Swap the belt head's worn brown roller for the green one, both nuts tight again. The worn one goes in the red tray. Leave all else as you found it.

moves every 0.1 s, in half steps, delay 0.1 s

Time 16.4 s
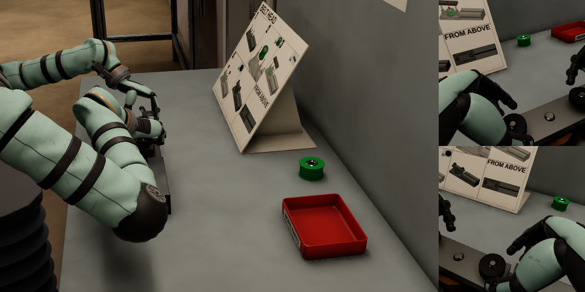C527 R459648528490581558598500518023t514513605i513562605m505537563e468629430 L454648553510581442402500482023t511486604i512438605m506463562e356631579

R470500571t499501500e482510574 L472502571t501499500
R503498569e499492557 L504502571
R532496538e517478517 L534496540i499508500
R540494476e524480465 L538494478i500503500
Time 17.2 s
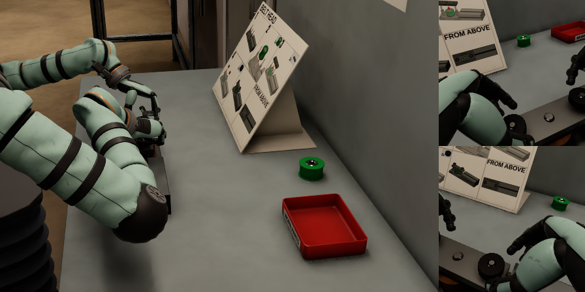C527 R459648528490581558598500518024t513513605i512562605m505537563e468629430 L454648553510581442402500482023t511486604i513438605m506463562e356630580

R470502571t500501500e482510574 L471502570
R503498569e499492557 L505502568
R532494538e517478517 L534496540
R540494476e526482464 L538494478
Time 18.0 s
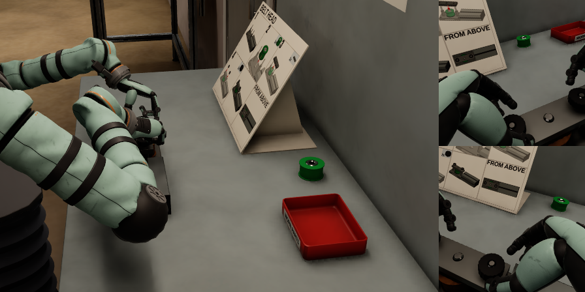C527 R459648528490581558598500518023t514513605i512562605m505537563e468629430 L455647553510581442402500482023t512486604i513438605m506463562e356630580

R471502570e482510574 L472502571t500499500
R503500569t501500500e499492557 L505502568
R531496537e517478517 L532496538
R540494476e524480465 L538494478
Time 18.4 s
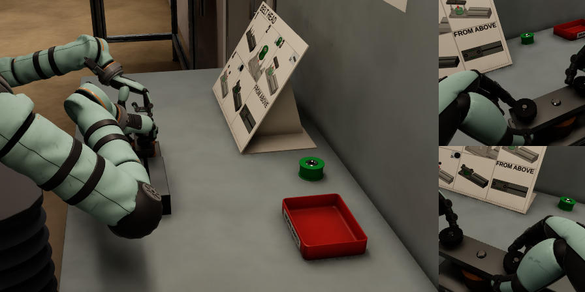C527 R456648536490581558598500518020t512517604i512564605m505537563e465631440 L451648561510581442402500482021t513483604i513436606m506463562e351628583

R528496426e519490427 L526498427
R495496427e502504442 L493494429
R467494457t494508499e486516483 L464494457t505493500
R460498519e478520538 L460496519t502497500
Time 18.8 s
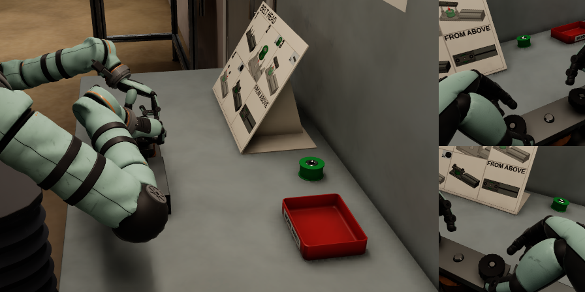C527 R459648528490581558598500518023t515513605i512562605m505537563e468629430 L454647553510581442402500482023t511486604i513438605m506463562e356630580

R470502571t499501500e482510574 L472502571
R503498569e499490557 L505502568
R533494536e517478517 L532496538
R540494476e524482465 L538494478
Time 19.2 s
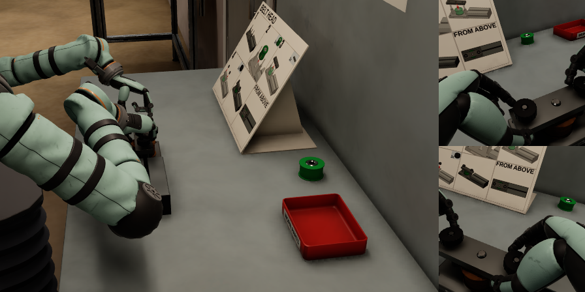C527 R456648536490581558598500518021t512517604i512564605m505537563e465631440 L451647561510581442402500482021t513483604i513436606m506463562e351628583

R527498424e519490427 L526498427
R495496427e502504442 L493494429
R466492460t495508499e486516483 L464492457
R460496519e478518538 L458496518
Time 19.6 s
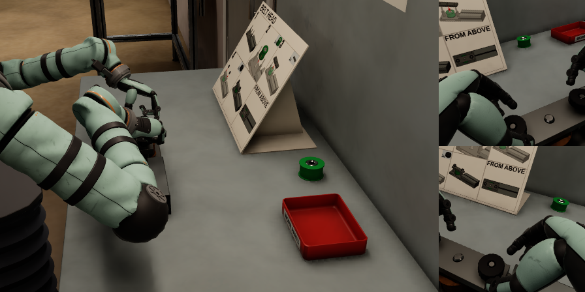C527 R459647528490581558598500518023t514513605i512562605m505537563e468629430 L455647553510581442402500482023t511486605i513438605m506463562e356630581

R470502571t500501500e482510574 L471502573
R503500569e499492557 L504502571
R533496536e517478517 L535496539
R540494476e524480465 L540494476
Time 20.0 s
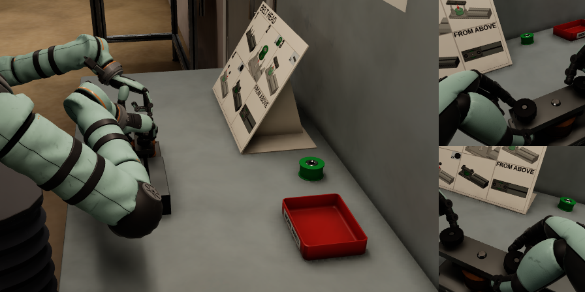C527 R456648536490581558598500518021t512517604i512564605m505537563e465631440 L451647561510581442402500482021t513483604i513436606m506463562e351628583

R528498426e519490427 L525498425
R495496427e502504442 L492494427
R465492458t495508499e486516483 L464494457t506493500
R458496518e478520538 L458498518t502497500
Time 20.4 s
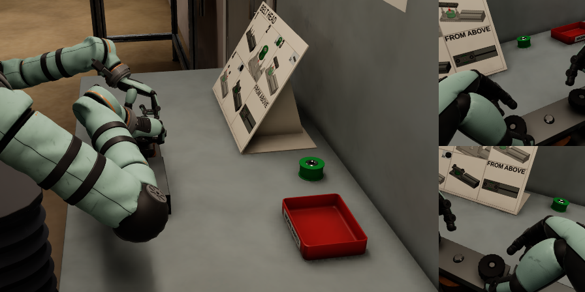C527 R459647528490581558598500518024t514513605i512562605m505537563e468629430 L455647553510581442402500482023t511486605i513438605m506463562e356629581

R471502570t499501500e482510574 L472502571
R503500569e499492557 L504500571
R532496538e517478517 L534496540
R540494476t501500500e524480465 L538494478
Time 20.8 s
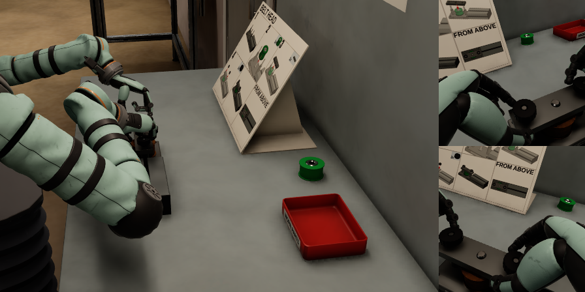C527 R456648536490581558598500518021t512517605i512564605m505537563e465631440 L451647561510581442402500482021t513483604i513436606m506463562e351627583

R527496424e518490426 L525496425
R495496427e502504442 L494494426
R466492460t495508499e487516485 L466494456
R460498519t498504499e479520540 L460498519
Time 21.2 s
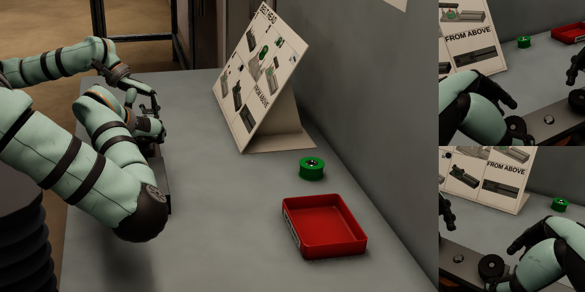C527 R459647528490581558598500518023t514513605i512562605m505537563e468629430 L455647553510581442402500482023t511486605i513438605m506463562e356629581

R471502570t499501500e482510574 L471502573t500499500
R503498569e499492557 L503500569
R531494537e517478517 L532496538
R540494476e524480465 L540494476
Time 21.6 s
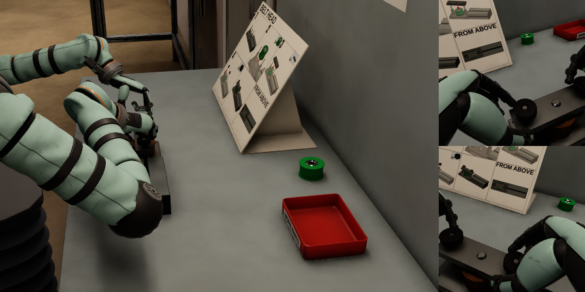C527 R456647536490581558598500518021t512517604i512564605m505537563e465631441 L451647561510581442402500482021t513483605i513436606m506463562e351627584

R528498426e519490427 L528498426
R503498439e504500450 L501496440
R484496484t495508499e493508500 L482496481t506493500
R481498511 L480498510
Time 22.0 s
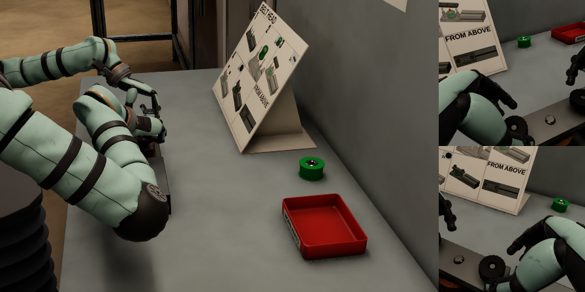C527 R460647529490581558598500518024t514513605i512562605m505537563e468628431 L455647554510581442402500482024t511487605i513438605m506463562e356628582

Rt500501500 Lt501499500
hold
hold
hold
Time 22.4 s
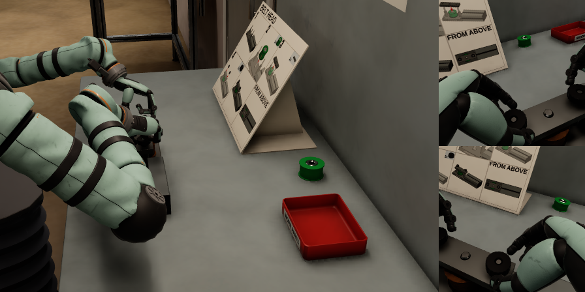C527 R458647531490581558598500518020t512517605i512562605m505537563e467630434 L453647556511581442402500482020t513484605i513438605m506463562e354628582

L499496496500500500500
hold
R500498497
hold
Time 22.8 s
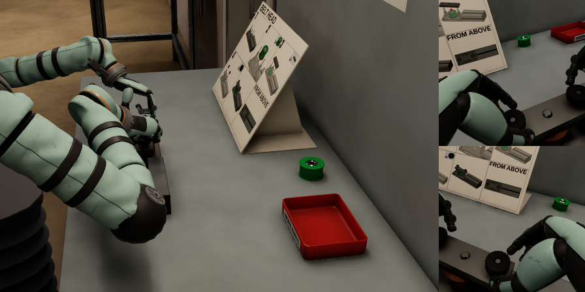C527 R458647530490581558598500518020t513516605i512562605m505537563e467630434 L453647555511581442402500482021t513484605i513438605m506463562e354628582

hold
hold
R489496481 L487494482
R479494474 L478494476
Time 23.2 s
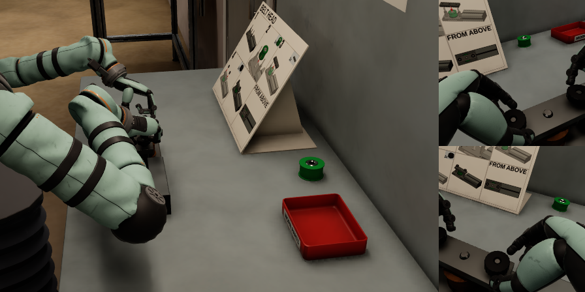C527 R458647530490581558598500518020t513516605i512562605m505537563e467630433 L453647555511581442402500482021t513484605i513438605m506463562e354628582

R477496516e490508527 L477498516
R484500563e492500567 L485500562
R511498561e505486551 L513498562
R535496529i501495500e520478508 L537496530i499507499
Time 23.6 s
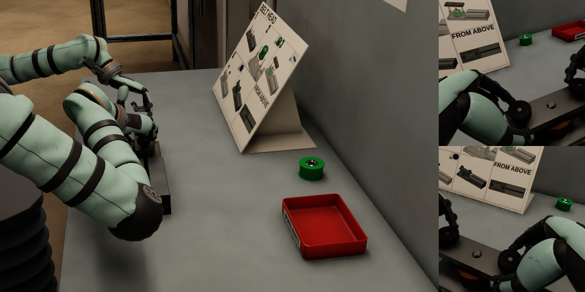C527 R455647535490581558598500518022t513516605i512565605m505537563e465631438 L450647560510581442402500482022t513484605i513435606m506463562e350627584

R537496469e523482456 L538496470i500502500
R521498423e515492425 L520498424
R490496431e499506447 L486494429
R462494468t495508499e484518494 L463494465t504493500
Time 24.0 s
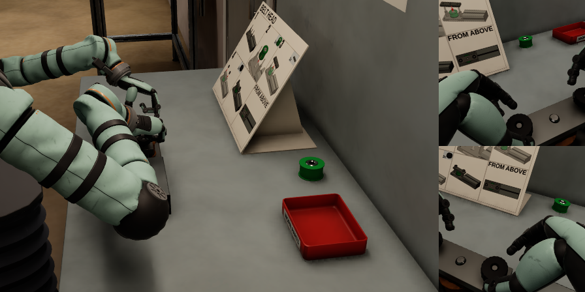C527 R460647528490581558598500518024t515512605i512562605m505537563e469628432 L455647554510581442402500482024t511487605i513438605m506463562e356627582

R461498531t498503499e478518548 L461498531t501497500
R478502575t500501500e485506575 L476502576t500499500
R509500565e503488549 L511502566
R536496526e520478508 L536496526
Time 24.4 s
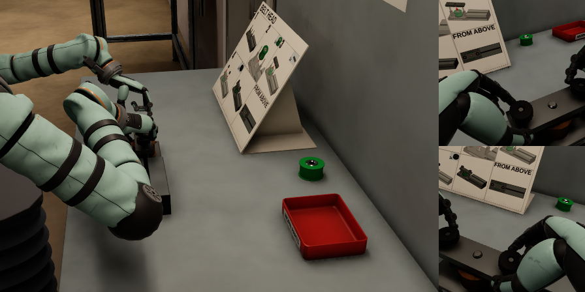C527 R455647535490581558598500518021t512517604i512564606m505537563e465631438 L450647561511581442402500482021t513483605i513435606m506463562e350627584

R539494462e525482455 L539494465
R523498422t500497500i500502500e516492427 L524498424t500502500i500498500
R499498444i500503500 L496496444t502501500i500497500
R481496491t497504499 L480496490
